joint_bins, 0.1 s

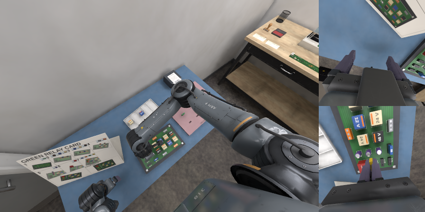R joints 66 11 -109 101 -71 -27 92, 299 -14 949, 0 -1 -100, -100 5 0, 8. L joints -27 5 -5 124 14 -98 2, 276 251 961, 0 0 -100, 17 -99 0, 94. Torso joints 627. Base. Camera 209 -38 1739, 34 -27 -90, -61 -79 0

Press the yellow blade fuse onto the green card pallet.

124 122 127 119 131 127 125 0 128 128 128 128 128 128 128 255 128 128 128 128
